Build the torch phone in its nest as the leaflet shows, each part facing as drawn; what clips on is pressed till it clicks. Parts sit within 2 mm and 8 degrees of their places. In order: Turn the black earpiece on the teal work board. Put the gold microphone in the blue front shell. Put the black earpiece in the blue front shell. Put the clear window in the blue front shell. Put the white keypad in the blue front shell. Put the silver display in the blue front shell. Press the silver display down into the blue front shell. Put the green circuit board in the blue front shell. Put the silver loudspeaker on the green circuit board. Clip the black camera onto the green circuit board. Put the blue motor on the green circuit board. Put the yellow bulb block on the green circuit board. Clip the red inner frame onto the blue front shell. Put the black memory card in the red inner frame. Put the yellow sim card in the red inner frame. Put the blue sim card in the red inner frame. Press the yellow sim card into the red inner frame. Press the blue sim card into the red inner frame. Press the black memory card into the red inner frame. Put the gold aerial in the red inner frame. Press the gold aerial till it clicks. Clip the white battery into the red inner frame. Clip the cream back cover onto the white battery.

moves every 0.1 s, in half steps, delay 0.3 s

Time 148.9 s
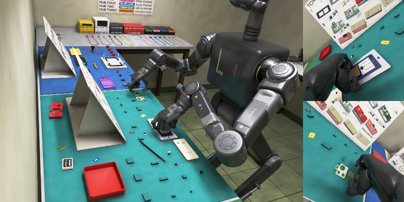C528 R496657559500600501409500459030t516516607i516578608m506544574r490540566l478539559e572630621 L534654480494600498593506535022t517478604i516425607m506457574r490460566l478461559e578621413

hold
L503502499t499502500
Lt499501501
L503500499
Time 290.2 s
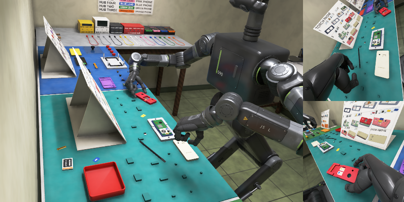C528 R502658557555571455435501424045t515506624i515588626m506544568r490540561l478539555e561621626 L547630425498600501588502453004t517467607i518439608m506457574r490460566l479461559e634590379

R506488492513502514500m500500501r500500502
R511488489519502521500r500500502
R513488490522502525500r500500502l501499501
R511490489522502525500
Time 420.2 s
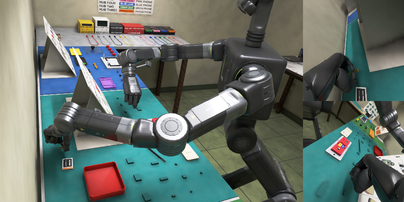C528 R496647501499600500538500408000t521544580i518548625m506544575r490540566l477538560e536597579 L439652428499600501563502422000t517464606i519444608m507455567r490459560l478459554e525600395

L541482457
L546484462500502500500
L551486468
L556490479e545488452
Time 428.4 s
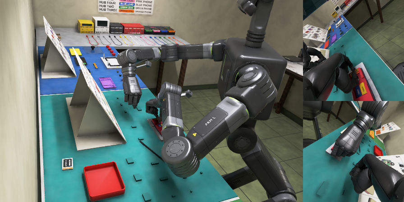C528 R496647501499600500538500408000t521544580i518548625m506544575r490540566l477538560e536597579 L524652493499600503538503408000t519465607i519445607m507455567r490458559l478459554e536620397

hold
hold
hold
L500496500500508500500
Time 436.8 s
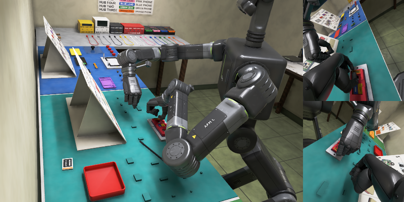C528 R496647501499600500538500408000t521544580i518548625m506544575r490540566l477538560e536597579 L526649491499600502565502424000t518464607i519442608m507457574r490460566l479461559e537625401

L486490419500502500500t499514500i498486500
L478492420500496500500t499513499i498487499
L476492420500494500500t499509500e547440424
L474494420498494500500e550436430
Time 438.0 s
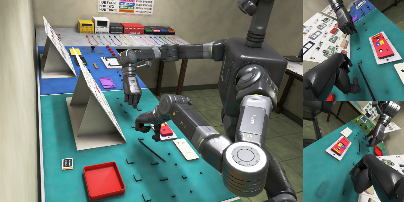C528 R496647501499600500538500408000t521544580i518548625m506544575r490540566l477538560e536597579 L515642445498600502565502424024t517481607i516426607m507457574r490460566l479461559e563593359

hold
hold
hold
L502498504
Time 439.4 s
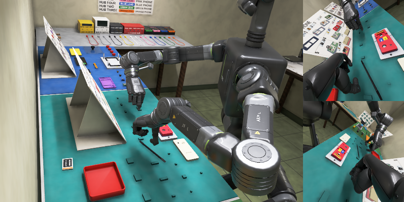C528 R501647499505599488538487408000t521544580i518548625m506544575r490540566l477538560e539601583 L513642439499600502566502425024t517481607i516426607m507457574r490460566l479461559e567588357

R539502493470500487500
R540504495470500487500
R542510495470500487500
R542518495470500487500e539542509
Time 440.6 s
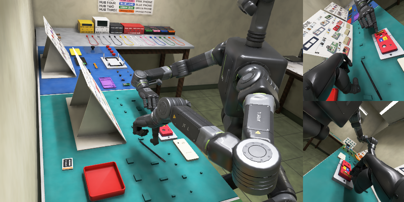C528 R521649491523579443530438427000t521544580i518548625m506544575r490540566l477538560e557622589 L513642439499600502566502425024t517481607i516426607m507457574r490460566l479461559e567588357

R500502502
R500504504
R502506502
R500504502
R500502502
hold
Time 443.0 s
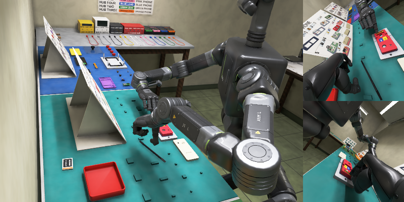C528 R521651492523579443530438427000t521544580i517548625m506544575r490540566l477538560e557622589 L513642439499600502566502425024t517481607i516426607m507457574r490460566l479461559e567588357

R502500500i500499500
R502500500
hold
R502500500
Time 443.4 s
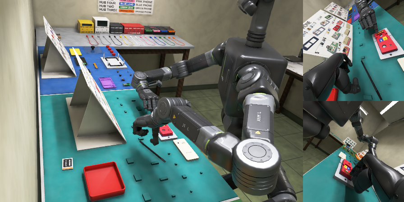C528 R522651491523579443530438427000t521544580i517548624m506544575r490540566l477538560e557622588 L513642439499600502566502425024t517481607i516426607m507457574r490460566l479461559e567588357

Ri500501500
hold
hold
Ri499502501
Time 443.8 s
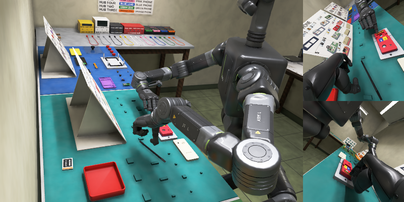C528 R522651491523579443530438427000t521544580i517546624m506544575r490540566l477538560e557622588 L513642439499600502566502425024t517481607i516426607m507457574r490460566l479461559e567588357

hold
R502498500i499503501
Ri499503501
R502500500
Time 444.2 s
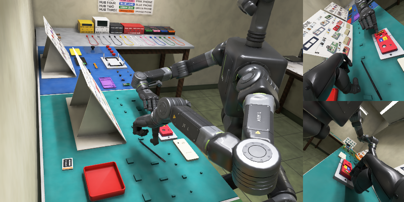C528 R522651491523579443530438427000t521544580i518546624m506544575r490540566l477538560e557623588 L513642439499600502566502425024t517481607i516426607m507457574r490460566l479461559e567588357

R502500500
R502498500
R502498500
hold
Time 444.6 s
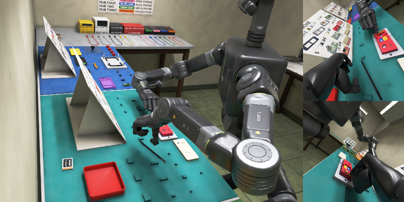C528 R522651491523579443530438427000t521544580i517548625m506544575r490540566l477538560e557623588 L513642439499600502566502425024t517481607i516426607m507457574r490460566l479461559e567588357

Ri500499500
R500500502
hold
Ri500499500
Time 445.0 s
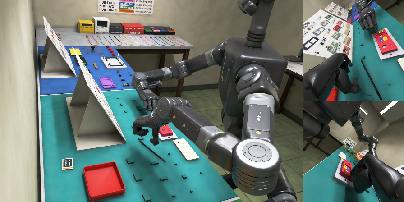C528 R522651490523579443530438427000t521544580i517549625m506544575r490540566l477538560e557623588 L513642439499600502566502425024t517481607i516426607m507457574r490460566l479461559e567588357

hold
hold
R500494502i500499500
R500490502
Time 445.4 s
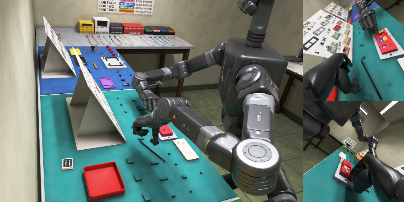C528 R522651490523579443530438427000t521544580i517549625m506544575r490540566l477538560e557623588 L513642439499600502566502425024t517481607i516426607m507457574r490460566l479461559e567588357

R501490506508500503500
R501494508517500508500
R499494510523500509500
R499496512523500509500
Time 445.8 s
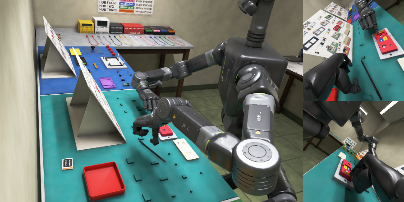C528 R522650490523579443530438427000t521544580i517547624m506544575r490540566l477538560e557623588 L513642439499600502566502425024t517481607i516426607m507457574r490460566l479461559e567588357

R499496512523500509500
R501496512521500510500
R501496508513500507500
hold
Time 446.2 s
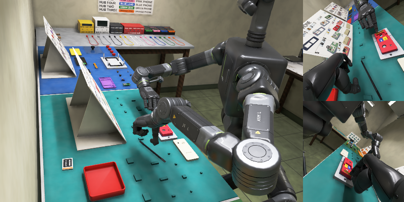C528 R521651493518587454533451420000t521544580i517547624m506544575r490540566l477538560e555618590 L513642439499600502566502425024t517481607i516426607m507457574r490460566l479461559e567588357

hold
R500498502
hold
hold
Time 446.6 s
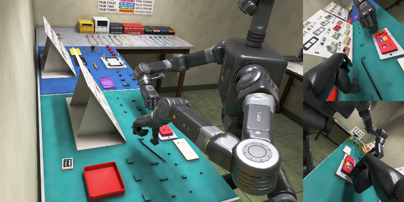C528 R521651495514592463535460415000t521544580i517547624m506544575r490540566l477538560e553615592 L513642439499600502566502425024t517481607i516426607m507457574r490460566l479461559e567588357

hold
R500500500
R498504498
R496504496
R500502496
R502500496
R504498498
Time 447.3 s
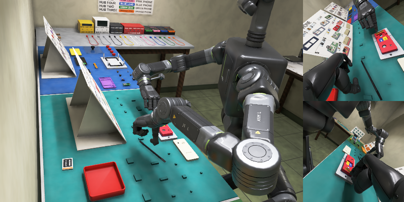C528 R520652495514592463535460415000t521544580i517547624m506544575r490540566l477538560e553615591 L513642439499600502566502425024t517481607i516426607m507457574r490460566l479461559e567588357

hold
R502498500
hold
R502498500
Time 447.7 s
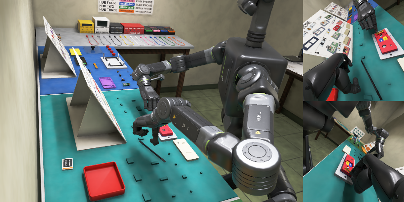C528 R520652494515592463535460415000t521544580i517547624m506544575r490540566l477538560e553615591 L513642439499600502566502425024t517481607i516426607m507457574r490460566l479461559e567588357

R502498500
hold
hold
R500500500
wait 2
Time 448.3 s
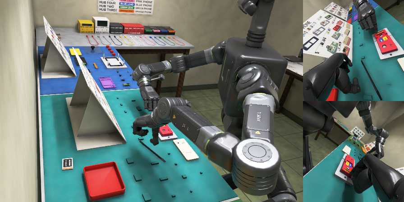C528 R521652493514592463535460415000t521544580i517547624m506544575r490540566l477538560e553615590 L513642439499600502566502425024t517481607i516426607m507457574r490460566l479461559e567588357

R502498502
hold
R500494502
R500490504
R504492504492500497500
R508496503483500494500
R512502503479500490500
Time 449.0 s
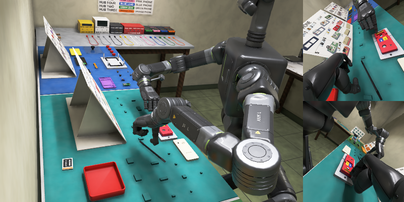C528 R521652493514592463535460415000t521544580i517547624m506544575r490540566l477538560e552615590 L513642439499600502566502425024t517481607i516426607m507457574r490460566l479461559e567588357

R512502503477500491500
R512502503477498491500e518520500
R510502503479500490500
R506500501487500493500
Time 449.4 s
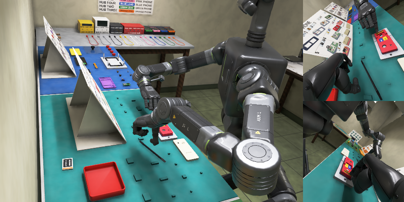C528 R522650493517588457534453418000t521544580i517547624m506544575r490540566l477538560e555618591 L513642439499600502566502425024t517481607i516426607m507457574r490460566l479461559e567588357

hold
hold
hold
R502502502
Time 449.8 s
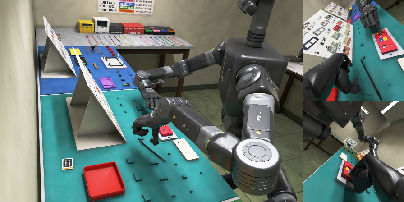C528 R524650492523579444530439427000t521544580i517547624m506544575r490540566l477538560e558622591 L513642439499600502566502425024t517481607i516426607m507457574r490460566l479461559e567588357

R500508502
R500512504
R500510502
R502508502
R502508502
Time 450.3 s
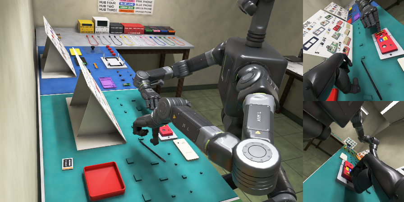C528 R524651492523579443530439427000t521544580i517547624m506544575r490540566l477538560e558622590 L513642439499600502566502425024t517481607i516426607m507457574r490460566l479461559e567588357

hold
R502506502500500500500
hold
hold
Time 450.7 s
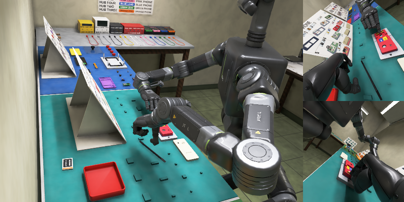C528 R524652492523579443530439427000t521544580i517548625m506544575r490540566l477538560e559623590 L513642439498600502566502425024t517481607i516426607m507457574r490460566l479461559e567588357

hold
Ri500498499
hold
Ri501497499
hold
Ri501495499
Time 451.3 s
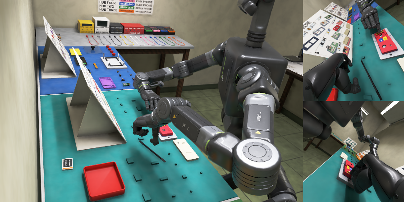C528 R524652492523579443531439427000t521544580i517549625m506544575r490540566l477538560e559623590 L513642439499600502566502425024t517481607i516426607m507457574r490460566l479461559e567588357

Ri500496499
hold
hold
R500496502 L483498476500486500500
R500484504502500502500 L464498450500470500500
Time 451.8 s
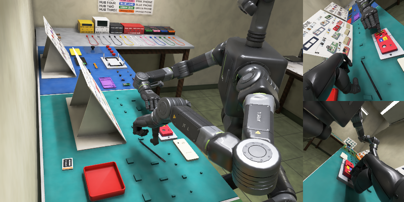C528 R524652492523579443530438427000t521544580i517549625m506544575r490540566l477538560e559623590 L513642439499600502566502425024t517481607i516426607m507457574r490460566l479461559e567588357

R493470509513500505500 L454498433500462500500
R486462516521500510500i499500500 L454498435500462500500
R475468523527500511500i500502501 L456496437498464500500
R465480528530500513500 L454496437498462500500
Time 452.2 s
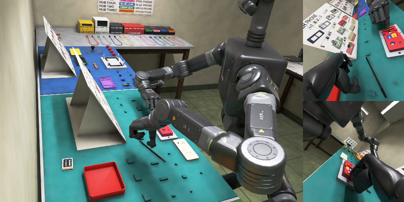C528 R524650493522580444531440426000t521544580i518546624m506544575r490540566l477538560e559622590 L509642433498600502575502434024t517481607i516426607m507457574r490460566l479461559e569586356

R457488529530500513500 L450496437500462500500
R453494528530500513500 L447498442500462500500
R455496527530500513500 L440500451498462500500
R453496528530500513500e467456492 L435502459498462500500
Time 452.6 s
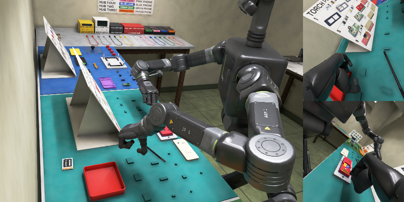C528 R518646498516590460535457416000t521544580i518547624m506544575r490540566l477538560e554614592 L500641421498600501590502456024t517481607i516426607m507457574r490460566l479461559e572583355

R455496527530500513500e469456490 L431502464498464500500
R453496530528500513500e470460487 L430502466500464500500
R455496529528500513500 L429500464500462502500
R459496527528500513500 L432502466498462502500
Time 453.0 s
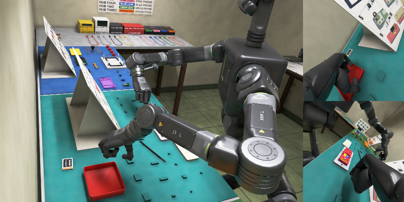C528 R508647505508598480537478410000t521544580i518547624m506544575r490540566l477538560e547606591 L488642412499600501598501481024t517481607i516426607m507457574r490460566l479461559e569586356

R472496517519500508500 L428502468498464502500
L425506475498466500500
R500498502 L418510488498470500500e433532548
L419514499498476500500e434528554
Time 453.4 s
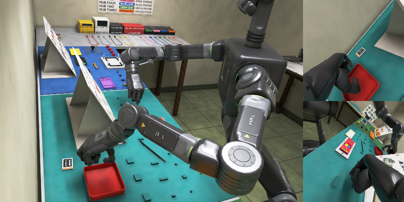C528 R498647512500600499538499408000t521544580i518547624m506544575r490540566l477538560e541599588 L473643406498600500600502506024t516481607i516426607m507457574r490460566l479461559e560594361

L446510504498486502500
L478504505
hold
hold
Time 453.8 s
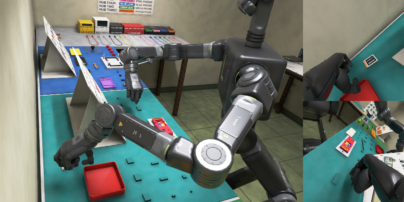C528 R497647513500600500538500408000t521544580i518547624m506544575r490540566l477538560e540598587 L457646404499600500597501526024t516481607i516426607m507457574r490460566l479461559e548601370

hold
hold
L500496502
hold
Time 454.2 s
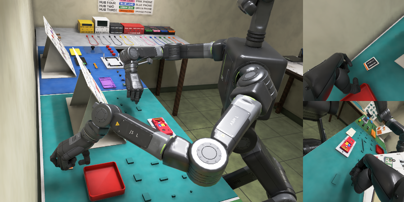C528 R497647512500600500538500408000t521544580i518547624m506544575r490540566l477538560e541598587 L456646404498600499596502526024t516481607i516426607m507457574r490460566l479461559e546602372

L500496500
R502498502500500502500 L500496502
R502498502
hold
hold
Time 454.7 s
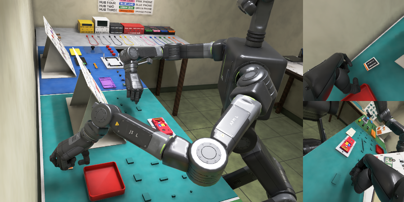C528 R497647513500600500538500408000t521544580i518547624m506544575r490540566l477538560e541598587 L455646404498600499596502526024t516481607i516426607m507457574r490460566l479461559e546602372

L500498502500496500500
L498500504500492500500
L495502507500488500500
L493504509500486500500
L493504509500486500500
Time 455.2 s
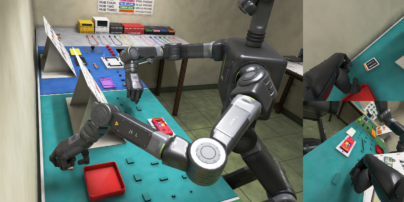C528 R497648513499600500538501408000t521544580i518547624m506544575r490540566l477538560e541598587 L455646404498600499596502528024t516481607i516426607m507457574r490460566l479461559e545602373

L495504509500486500500
L495504511500486500500
L495502509498488500500
L495502511498492500500
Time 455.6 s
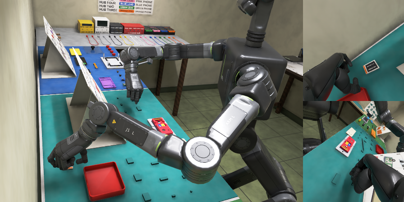C528 R497648513499600500538501408000t521544580i518547624m506544575r490540566l477538560e541598587 L453647406498600500593502537024t516481607i516426607m507457574r490460566l479461559e543603376

L495502511500492500500
L497504510500494500500
L497502510500496500500
L497502510
